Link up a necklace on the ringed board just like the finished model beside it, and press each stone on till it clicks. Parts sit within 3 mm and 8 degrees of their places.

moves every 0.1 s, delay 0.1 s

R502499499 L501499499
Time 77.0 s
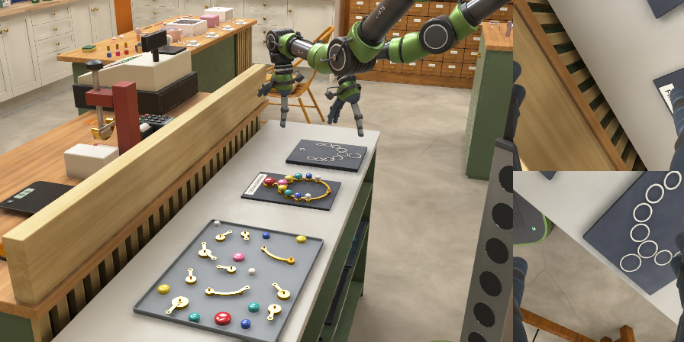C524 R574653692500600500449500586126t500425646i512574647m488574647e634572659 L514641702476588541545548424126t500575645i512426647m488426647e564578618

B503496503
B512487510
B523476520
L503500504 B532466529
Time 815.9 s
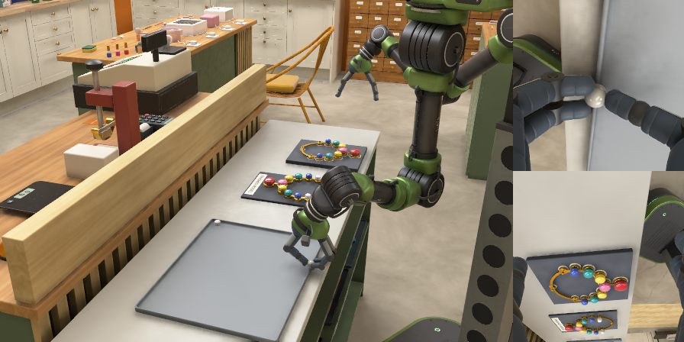C524 R597652778492597475595500468126t500425646i512574647m488574647e658630716 L534691542503600499405503532008t500513629i512488630m488487631e610660591

hold
Lt500499499i500501500m500502499
Lt500499500i500501500m500501500
Lt500501500i500499500m500499500
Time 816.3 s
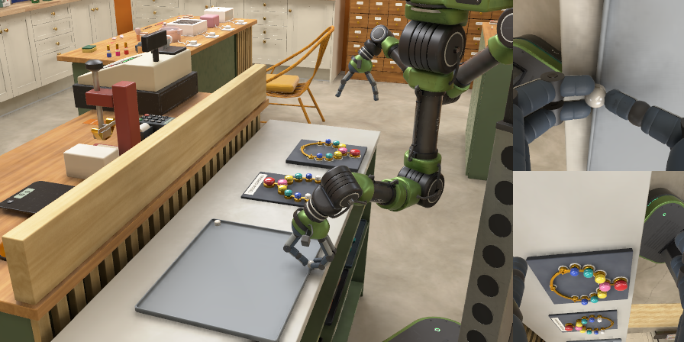C524 R597652778492597475595500468126t500425646i512574647m488574647e658630716 L534691542503600499405503532009t500513629i512488631m488487631e610660591

Lt500503500i500497500m500497500
Lm500497500
Li500497500
hold
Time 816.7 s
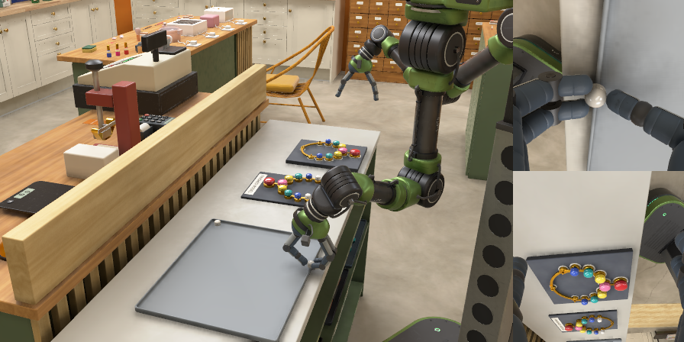C524 R597652778492597475595500468126t500425646i512574647m488574647e658630716 L534691542503600499405503532014t500516629i512485631m488484631e610660591

Lt500501500
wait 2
L500500500
L500501500500499499500
L500502500499499498500
L500502499499500498500
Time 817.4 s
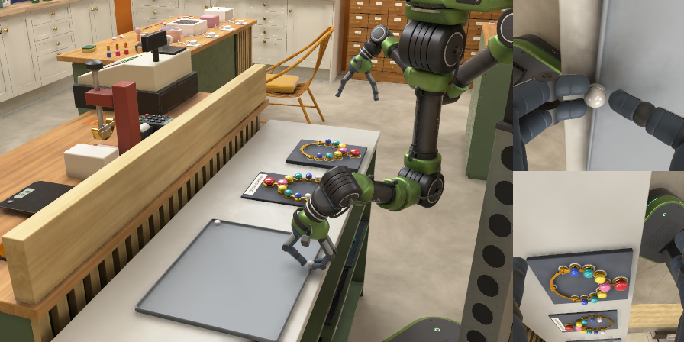C524 R597652778492597475595500468126t500425646i512574647m488574647e658630716 L533692542503600499405503532016t500517630i512484631m488484631e610660591

L500502499499500498500
L501502499499500498500
L501501499499500498500
hold
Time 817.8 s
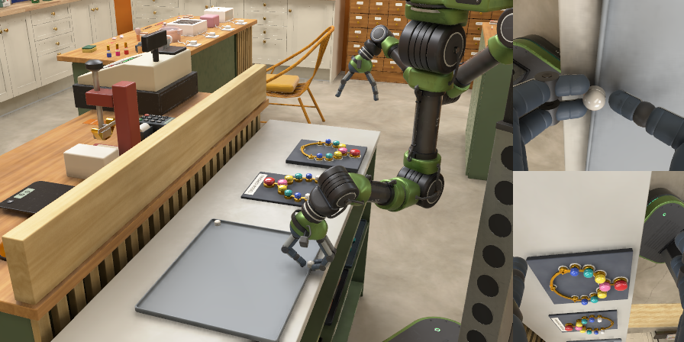C524 R597652778492597475595500468126t500425646i512574647m488574647e658630716 L533692542506600498405507531016t500517630i512484631m488484631e610660591

L501500500500500499500
hold
hold
hold
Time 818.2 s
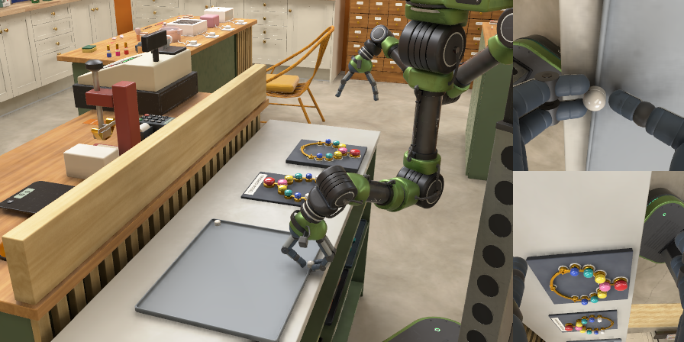C524 R597652778492597475595500468126t500425646i512574647m488574647e658630716 L534692542507600498405508531016t500517630i512484631m488484631e610660590

Lt500497500i500504500m500504500
Lt500495500i500505500m500506500
Lt500495500i500505500
Lt500497500i500505500m500506499
Lt500499499i500501499m500502499
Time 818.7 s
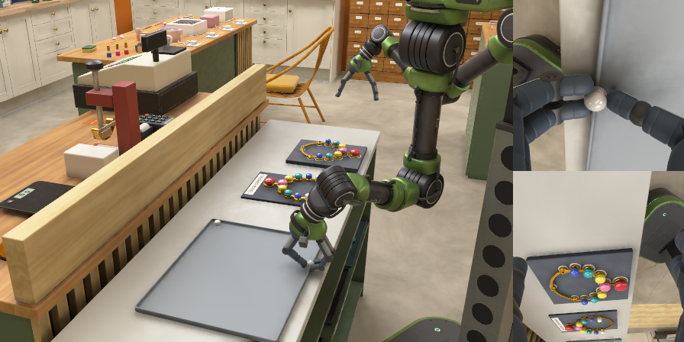C524 R597652778492597475595500468126t500425646i512574647m488574647e658630716 L534692542507600498405508531009t500514630i512488631m488488632e610660590

Lt500497497i500502498m500503497
L500500499t500495497i500502498
Lm500503498
Li500503499
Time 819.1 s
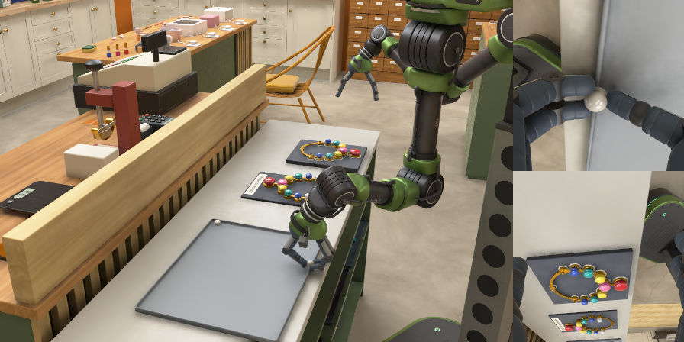C524 R597652778492597475595500468126t500425646i512574647m488574647e658630716 L533693542507600498405508531007t500513629i512489630m488488630e610660590

hold
hold
L501497500
L501494500
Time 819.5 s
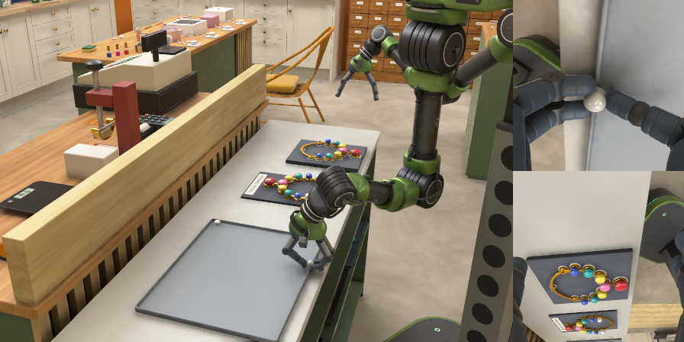C524 R597652778492597475595500468126t500425646i512574647m488574647e658630716 L533692542507600498405508531007t500513629i512489631m488488631e610660590

L501487504500502500500
L500481510500504500500
L498480527500509500500
L497484543500514500500
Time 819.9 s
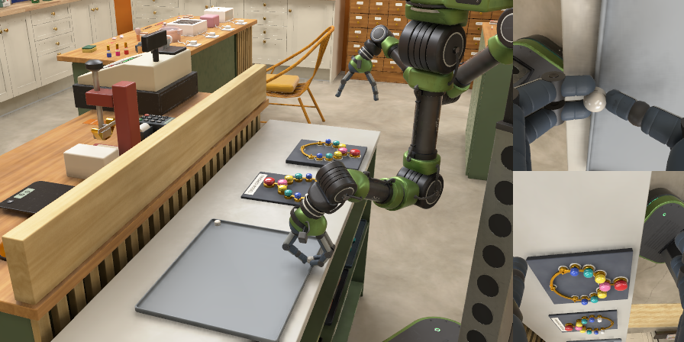C524 R597652778492597475595500468126t500425646i512574647m488574647e658630716 L533688544507600497406508534007t500513629i512489631m488488631e610660590

L497489556500519500500
L498492561501521500500
L497494563501522500500
L497495562501522500500
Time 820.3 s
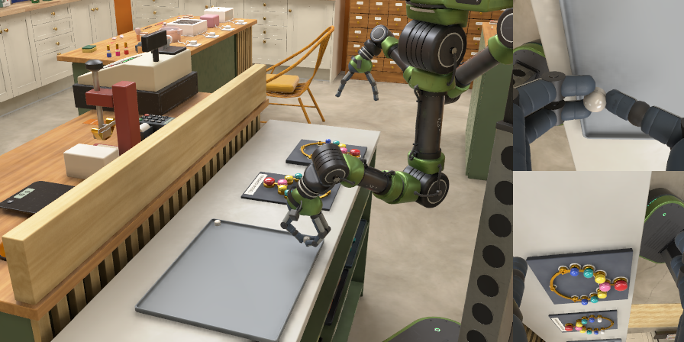C524 R597652779492597475595500468126t500425646i512574647m488574647e658630716 L532684563507600495416508553007t500513629i512489631m488488631e615660591

L496495562501522500500
L497495562501522500500
L497495563501522500500
L498495564501521500500
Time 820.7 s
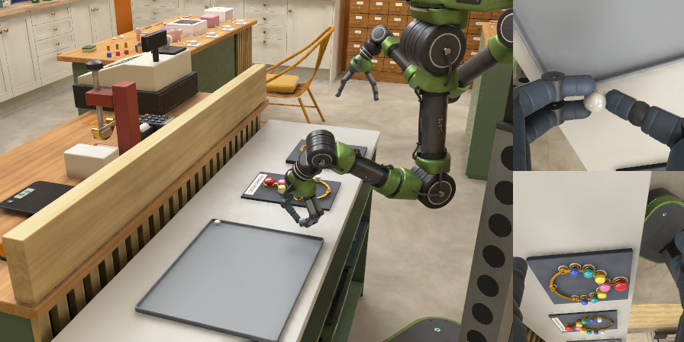C524 R597652778492597475595500468126t500425646i512574647m488574647e658630716 L530682585505600493433509574007t500513629i512489631m488488631e617659589

L499495564502521500500
L501495564502520500500
L505497563502518500500
L509499563501516500500
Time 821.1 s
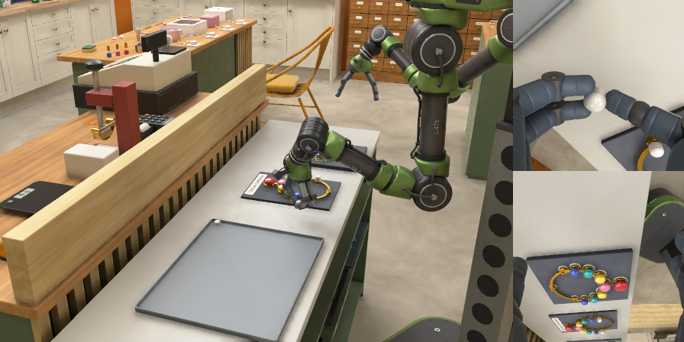C524 R597652779492597475595500468126t500425646i512574647m488574647e658630716 L530681607504600492453509588007t500513629i512489631m488488631e614660586

L513500562501515500500
L514500562501514500500
L515499561502513500500
L515499561502513500500
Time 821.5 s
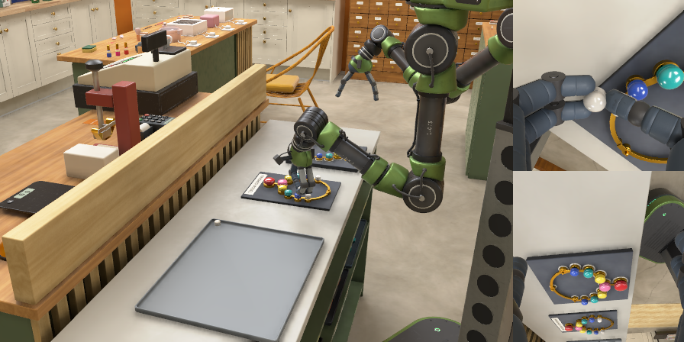C524 R597652779492597475595500468126t500425646i512574647m488574647e658630716 L534681628502600491469509595007t500513629i512489631m488488631e609660585

L514499562502513500500
L514500564501513500500
L513500564501513500500
L513500564501513500500
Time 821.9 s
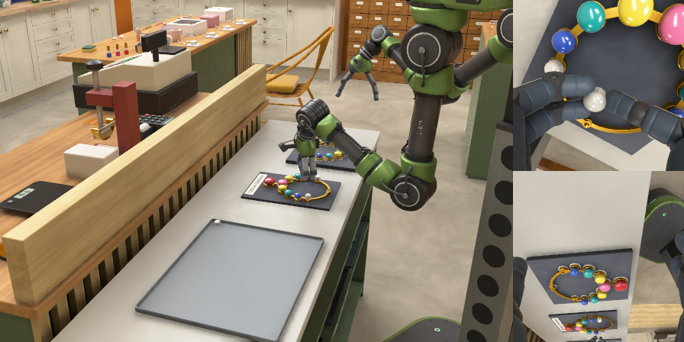C524 R597652779492597475595500468126t500425646i512574647m488574647e658630716 L539681653501600491486509599007t500513629i512489631m488488631e602660590

L513499563501513500500
L514499562501513500500
L514498562501513500500
L515498562501513499500
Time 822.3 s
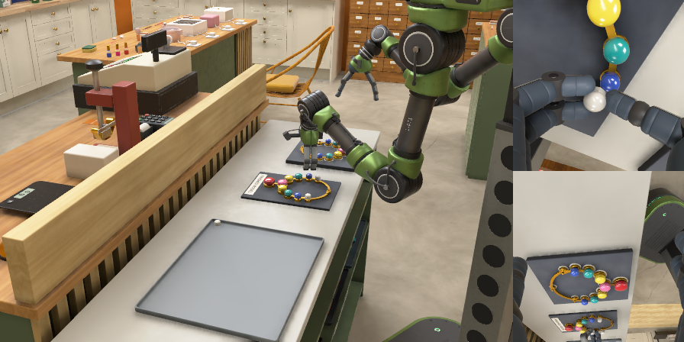C524 R597652779492597475595500468126t500425646i512574647m488574647e658630716 L543681672499600491500509600007t500513629i512489631m488488631e594658600

L516497562501513499500
L517497561501513500500
L517498560501513500500
L516498560501513500500
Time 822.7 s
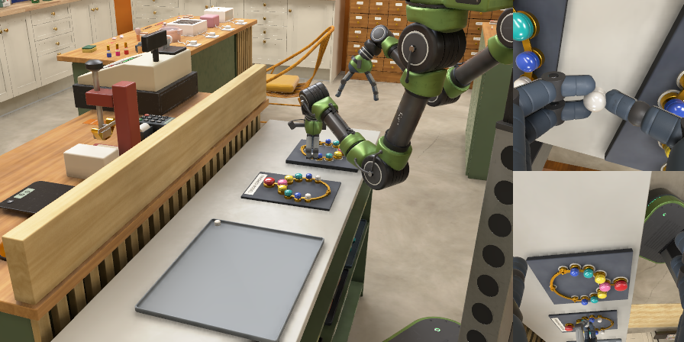C524 R597652779492597475595500468126t500425646i512574647m488574647e658630716 L549680696498600491518509598007t500513629i512489631m488488631e589654614

L515498560501513500500
L514497561501513500500
L514498561501513500500
L513499561501513500500
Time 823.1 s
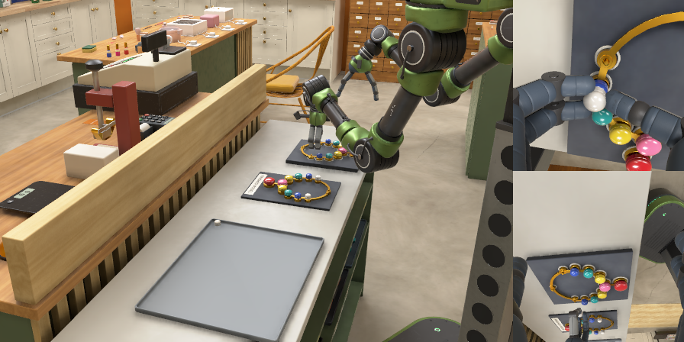C524 R597652779492597475595500468126t500425646i512574647m488574647e658630716 L554680718497600492533509594007t500513629i512489631m488488631e585647630

L513501559501513500500
L513501555501512500500
L511501547502510500500
L509501537502508500500
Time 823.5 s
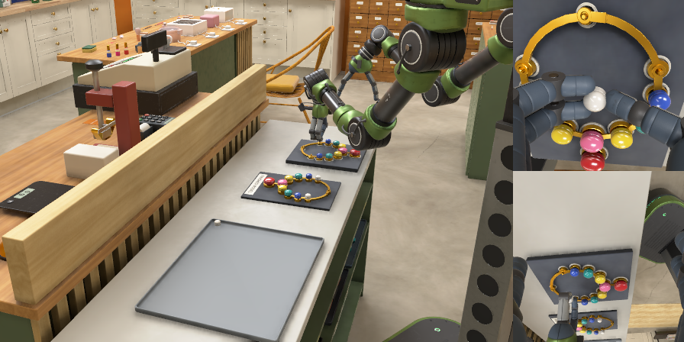C524 R597652779492597475595500468126t500425646i512574647m488574647e658630716 L558681736496600492545509589007t500513629i512489631m488488631e583636646

L506501524
L503500513501503500500t500497499i500504498
L501499505
hold
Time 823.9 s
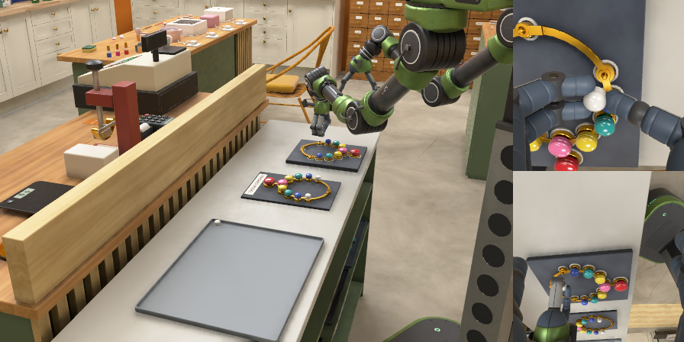C524 R597652779492597475595500468126t500425646i512574647m488574647e658630716 L560681744496600493550508586007t500513629i512489630m488488631e583631651

hold
Li500503498m500503499
Lt500498499i500502499
hold
